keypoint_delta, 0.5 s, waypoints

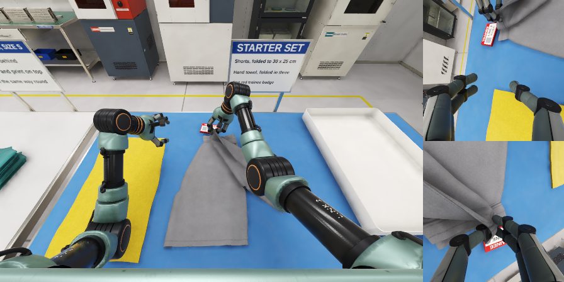R 11 552 520, -36 93 5, -90 -36 24, 0, tips 0 -6 146, 12 5 147, -12 5 148. L -190 477 449, 32 76 56, 10 56 -82, 55, tips 0 37 146, 12 -36 147, -12 -36 147. Base. Head 0 50. Camera 616, 0 77 64, 100 0 0

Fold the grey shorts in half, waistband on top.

R492515501503501497503502497t500525486i500482490m500480490 L500500500501502496500497504t500500500i500500500m500500500 B500500500
